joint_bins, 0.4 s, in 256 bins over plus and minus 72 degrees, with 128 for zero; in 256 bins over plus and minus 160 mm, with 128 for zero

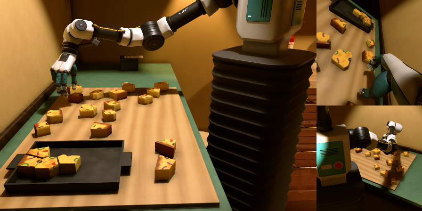R joints 33 46 63 65 -77 -47, 512 -535 94, -1 0 -100, 89 46 0, 58, tips 15 10 125, 24 83 125, 6 83 125, -10 40 66, -21 39 59. Torso joints 423. Base. Camera 1087 429 439, -70 -62 -36, -66 75 1

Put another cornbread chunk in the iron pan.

129 127 128 126 128 128 154 128 128 128 128 128 128 128 128 128 128 128 128 128 128 128 128 111 115 118
